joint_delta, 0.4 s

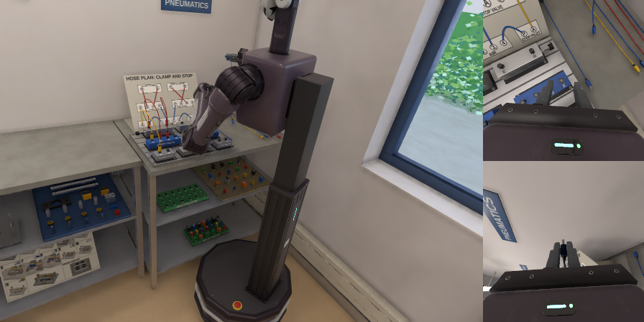R joints 12 30 41 99 -62 -11 -72, 600 -469 1216, 97 22 -8, 1 -38 -92, 13. L joints 27 2 -49 99 -65 -65 67, 424 -162 975, 34 -47 -82, -82 -58 -1, 40. Torso joints 815. Base. Camera -458 1032 1612, 43 -75 -51, -82 -56 14

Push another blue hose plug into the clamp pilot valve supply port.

R505483515499500528520487 B500500500
